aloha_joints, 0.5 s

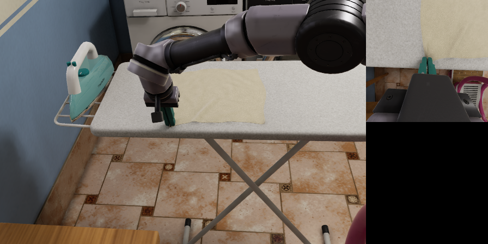R joints -77 76 -12 40 -30 70 63, 534 662 894, 36 -2 -93, -4 -100 1, 2. Camera -301 474 1554, 78 14 -62, 12 -99 -8
[-1.351, 1.331, -0.213, 0.705, -0.517, 1.227, 1.092, 0.03]

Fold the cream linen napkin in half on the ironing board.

[-1.294, 1.113, -0.145, 0.981, -0.465, 1.149, 0.999, 0.07]
